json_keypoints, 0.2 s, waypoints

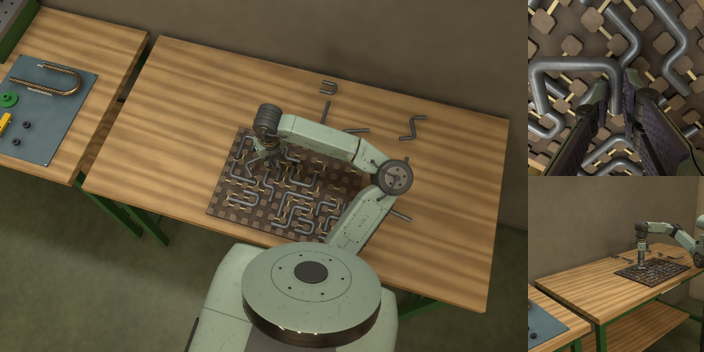R 566 215 70, 0 -1 -100, 69 -73 1, 13. Base. Camera 8 12 1332, 36 15 -92, 31 -95 -3
{"arm": {"points": [565.4, 216.1, 189.9, 554.6, 226.9, 69.7, 577.3, 202.8, 70.1]}, "base": [0.0, 0.0, 0.000]}

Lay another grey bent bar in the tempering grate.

{"arm": {"points": [544.7, 232.7, 189.8, 537.2, 238.8, 69.8, 553.3, 226.5, 69.9]}, "base": [0.0, 0.2, 0.000]}
